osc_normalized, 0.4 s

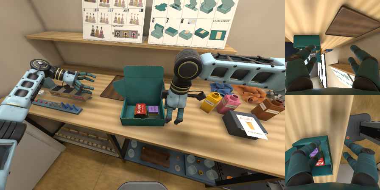R 379 -121 159, -1 -1 -100, -99 14 1, 57, tips 19 -36 131, 19 36 131, -19 36 131, -19 -36 131. L 600 306 150, 22 -79 -57, 98 18 12, 87, tips 19 52 131, 19 -51 131, -19 -51 131, -19 52 131. Base. Head 0 43. Camera 137 1 495, 73 0 -68, 0 -100 0

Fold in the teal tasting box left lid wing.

[0.243, 0.266, 0.333, -0.015, -0.117, 0.044, 0.16, 0.000, 0.032, 0.000, 0.000, -0.031, 0.000, 0.000, -0.028, -0.001, 0.000, 0.028, -0.001, 0.024, -0.164, 0.006, 0.003, 0.002, -0.011, -0.12, 0.000, -0.086, 0.000, 0.000, 0.075, 0.000, 0.000, 0.071, -0.001, 0.000, -0.070, 0.000, 0.000, 0.001, -0.001, 0.000, 0.000]
